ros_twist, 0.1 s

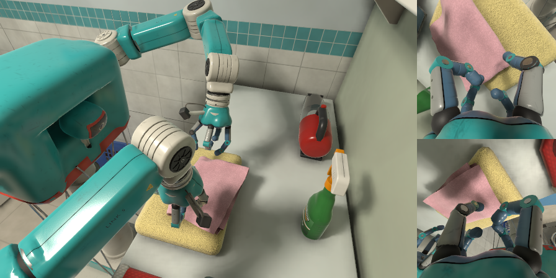R 476 -125 135, 1 24 -97, -99 -10 -4, 26, tips 0 -15 124, 19 0 91, 0 24 107, -19 0 91. L 475 52 129, 0 -34 -94, -100 0 0, 46, tips 0 45 123, 19 0 91, 0 -15 123, -20 0 91. Camera 609 -388 568, -23 72 -66, 95 31 0

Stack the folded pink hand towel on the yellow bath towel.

right_twist: {linear: {x: -0.030, y: 0.039, z: -0.022}, angular: {x: 0.08, y: -0.53, z: -0.31}}
right_gripper: {position: 0.026}
right_thumb: {thumb_x: 0.000, thumb_y: 0.015, thumb_z: -0.022}
right_index: {index_x: 0.000, index_y: 0.000, index_z: 0.000}
right_middle: {middle_x: 0.000, middle_y: 0.010, middle_z: 0.012}
right_ring: {ring_x: 0.000, ring_y: 0.000, ring_z: 0.000}
left_twist: {linear: {x: -0.046, y: -0.009, z: -0.073}, angular: {x: -0.05, y: -0.56, z: -0.08}}
left_gripper: {position: 0.046}
left_thumb: {thumb_x: 0.000, thumb_y: 0.000, thumb_z: 0.000}
left_index: {index_x: 0.000, index_y: 0.000, index_z: 0.000}
left_middle: {middle_x: 0.000, middle_y: 0.000, middle_z: 0.000}
left_ring: {ring_x: 0.000, ring_y: 0.000, ring_z: 0.000}
